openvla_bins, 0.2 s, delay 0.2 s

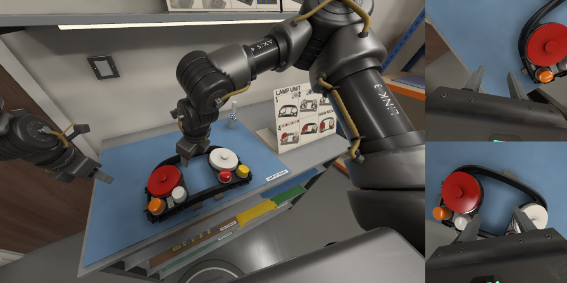R -70 47 490, -18 55 81, 51 -66 56, 70. L -344 109 439, 9 56 83, 93 24 -26, 51. Base. Head -14 43. Camera 519, 0 -73 -68

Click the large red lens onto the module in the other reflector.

165 116 137 125 122 126 163 128 128 128 128 128 128 117 128 128 128 128 128
